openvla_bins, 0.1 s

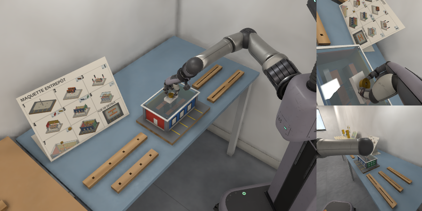R 60 -50 1414, 2 73 68, -92 -24 30, 10, tips 13 24 104, 13 56 105, 5 37 53, -8 36 47. Base. Camera 1809, -1 -72 -69

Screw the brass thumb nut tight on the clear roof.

128 128 128 129 158 157 0 128 128 128 128 128 128 128 128 128 128 128 128 128 128 128
